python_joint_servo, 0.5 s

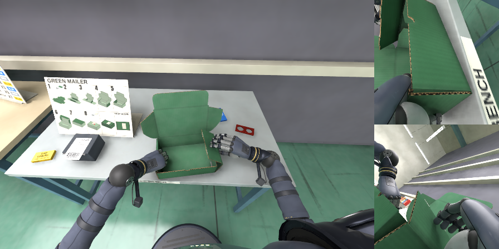R joints -9 21 11 96 122 -73 -106, 435 -198 89, 51 73 -45, 4 51 86, 61, tips 15 9 124, 20 85 125, 4 84 125, -13 85 122, -28 87 109. L joints 3 23 -32 120 24 -59 -50, 451 71 18, 56 10 -83, -20 98 -2, 4, tips 11 -48 122, 20 -65 123, 4 -70 124, -13 -73 121, -27 -74 109. Torso joints 693. Base. Head -10 48. Camera 125 -14 623, 66 -12 -74, -17 -98 0
right.servo_j([-0.157, 0.370, 0.196, 1.667, 2.122, -1.274, -1.846])
right.gripper.move(0.061)
right.move_thumb(0.015, 0.009, 0.124)
right.move_index(0.020, 0.085, 0.125)
right.move_middle(0.004, 0.084, 0.125)
right.move_ring(-0.013, 0.085, 0.122)
right.move_little(-0.028, 0.087, 0.109)
left.servo_j([0.052, 0.409, -0.559, 2.088, 0.420, -1.023, -0.868])
left.gripper.move(0.004)
left.move_thumb(0.011, -0.048, 0.122)
left.move_index(0.020, -0.065, 0.123)
left.move_middle(0.004, -0.070, 0.124)
left.move_ring(-0.013, -0.073, 0.121)
left.move_little(-0.027, -0.074, 0.109)
torso.move(0.693)
base.move(0.000, 0.000, 0.000)
head.move(-0.174, 0.839)

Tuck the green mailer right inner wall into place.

right.servo_j([-0.169, 0.434, 0.106, 1.812, 1.921, -1.130, -1.761])
right.gripper.move(0.060)
right.move_index(0.021, 0.084, 0.125)
left.servo_j([0.051, 0.409, -0.562, 2.063, 0.421, -1.016, -0.873])
left.gripper.move(0.000)
left.move_thumb(0.019, -0.078, 0.106)
left.move_index(0.020, -0.052, 0.120)
left.move_middle(0.004, -0.064, 0.123)
left.move_ring(-0.012, -0.069, 0.120)
left.move_little(-0.027, -0.073, 0.109)
torso.move(0.692)
head.move(-0.173, 0.838)
